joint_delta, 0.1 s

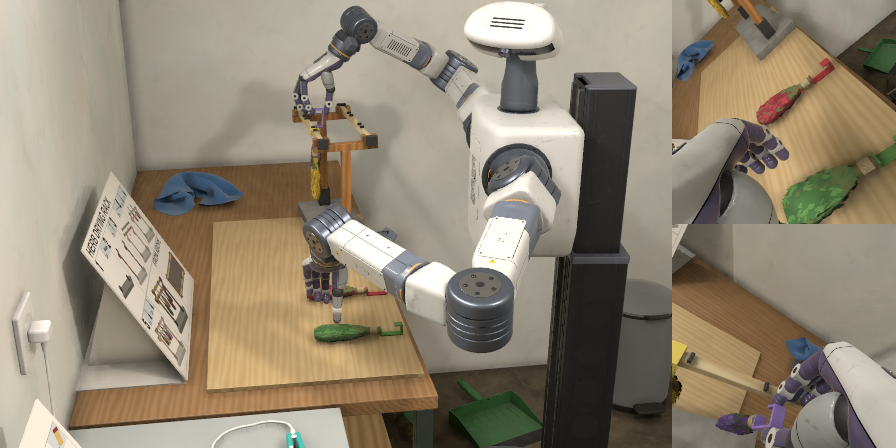R joints 129 82 -96 114 89 -86 31, 466 -389 304, -1 0 -100, 100 2 -1, 25, tips 15 25 126, 20 57 125, 4 74 125, -13 75 122, -28 77 109. L joints 52 70 -53 123 101 -66 -37, 405 209 77, 0 0 -100, -14 99 0, 64, tips 15 -7 124, 21 -87 125, 4 -86 125, -13 -87 121, -28 -89 109. Torso joints 607. Base. Camera 336 1700 827, 4 -93 -37, -100 -4 -2

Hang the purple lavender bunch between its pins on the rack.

R496481498479509491492485t501509499i500492497r500500500l500500500 L481501492496488518487500t500500500i500499500m500500500 B500500500
